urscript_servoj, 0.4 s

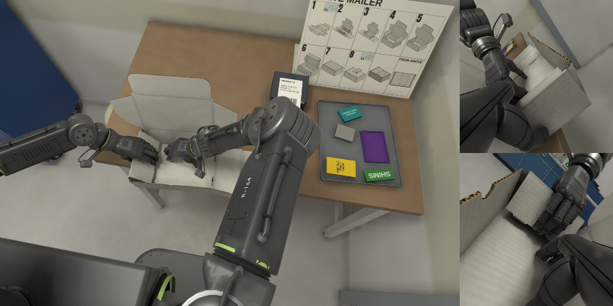R joints 91 14 -146 90 39 7 46, 448 -15 813, 1 3 -100, 13 99 3, 81, tips 13 -9 103, 17 86 105, 4 86 105, -11 87 102, -24 85 87. L joints 33 46 -60 102 79 -51 -46, 417 107 832, 1 -6 -100, -13 99 -6, 44, tips 13 -27 103, 18 -83 105, 4 -85 105, -10 -83 102, -23 -79 90. Torso joints 782. Base. Camera 124 -215 1652, 41 6 -91, 17 -98 1
servoj([1.5969, 0.2481, -2.5464, 1.5706, 0.6863, 0.1180, 0.7997]) # right
rq_move(0) # right
set_thumb([0.013, -0.009, 0.103]) # right
set_index([0.017, 0.086, 0.105]) # right
set_middle([0.004, 0.086, 0.105]) # right
set_ring([-0.011, 0.087, 0.102]) # right
set_little([-0.024, 0.085, 0.087]) # right
servoj([0.5766, 0.8041, -1.0496, 1.7852, 1.3804, -0.8961, -0.8004]) # left
rq_move(116) # left
set_thumb([0.013, -0.027, 0.103]) # left
set_index([0.018, -0.083, 0.105]) # left
set_middle([0.004, -0.085, 0.105]) # left
set_ring([-0.010, -0.083, 0.102]) # left
set_little([-0.023, -0.079, 0.090]) # left
set_torso([0.782])
set_base([0.000, 0.000, 0.0000])

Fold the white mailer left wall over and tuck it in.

servoj([1.5943, 0.2589, -2.5424, 1.5816, 0.6868, 0.1034, 0.7972]) # right
rq_move(36) # right
set_thumb([0.010, -0.003, 0.104]) # right
set_middle([0.004, 0.072, 0.106]) # right
set_little([-0.024, 0.086, 0.087]) # right
servoj([0.5940, 0.7940, -1.0584, 1.7960, 1.3456, -0.9178, -0.7579]) # left
rq_move(162) # left
set_thumb([0.014, -0.030, 0.103]) # left
set_index([0.017, -0.081, 0.106]) # left
set_middle([0.003, -0.082, 0.106]) # left
set_ring([-0.010, -0.081, 0.102]) # left
set_little([-0.024, -0.079, 0.090]) # left
set_base([0.000, 0.000, -0.0001])
